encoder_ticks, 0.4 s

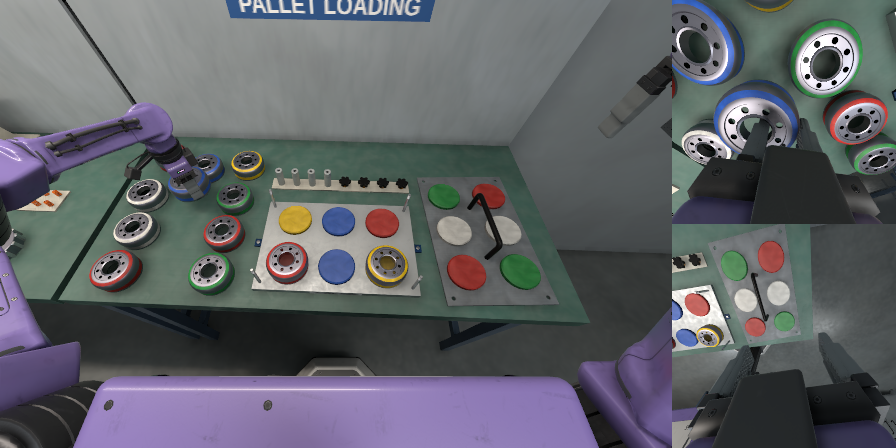R joints 152 0 -44 77 50 -99 -13, 477 -489 384, 0 0 -100, 0 -100 0, 94. L joints 109 46 45 68 -42 -80 -15, 597 400 89, 0 0 -100, -77 -64 0, 39. Torso joints 806. Base. Head 0 57. Camera 122 1 648, 54 0 -84, 0 -100 0
3777,2047,1543,2925,2615,918,1901,94,3288,2566,2563,2821,1574,1135,1876,39,806,0,0,2048,2048,2699

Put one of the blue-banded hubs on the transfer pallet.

3778,2049,1542,2922,2616,915,1902,94,3399,2584,2530,3069,1512,1162,2070,28,805,0,0,2048,2049,2699
